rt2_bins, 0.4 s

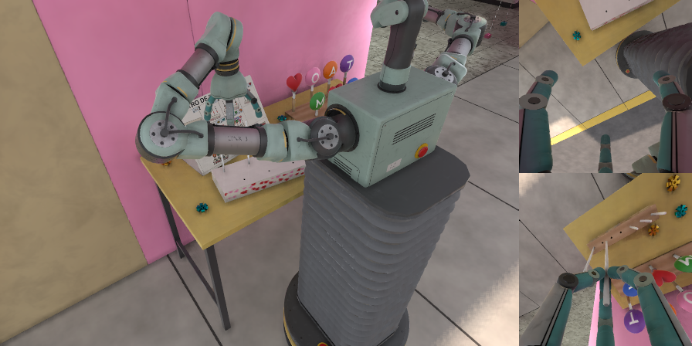R 451 -600 299, 0 0 -100, 85 53 0, 4, tips 0 -9 147, 11 6 147, -8 4 147. L 242 338 469, 0 0 -100, 0 -100 0, 142, tips 0 82 147, 71 -41 147, -71 -41 147. Base. Camera -475 684 988, 65 -38 -66, -54 -84 -4

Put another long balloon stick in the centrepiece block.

0 128 129 128 128 128 128 255 128 128 128 128 128 128 128 128 128 128 128 128 128 128 128 0 128 128 128 128 128 128 128 128 128 128 128 128
